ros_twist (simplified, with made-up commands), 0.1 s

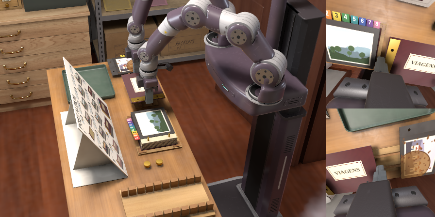R 376 -326 935, 0 -1 -100, -6 -100 1, 0. L 387 -113 936, -1 2 -100, -6 -100 -2, 0. Base. Camera 842 1343 2129, -26 -73 -63, -95 32 2

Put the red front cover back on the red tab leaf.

right_twist: {linear: {x: 0.012, y: 0.126, z: 0.006}, angular: {x: -0.02, y: -0.03, z: -0.05}}
right_gripper: {position: 0.000}
left_twist: {linear: {x: 0.013, y: 0.129, z: 0.007}, angular: {x: -0.02, y: 0.01, z: -0.04}}
left_gripper: {position: 0.003}
cmd_vel: {linear: {x: 0.000, y: 0.000}, angular: {z: 0.00}}
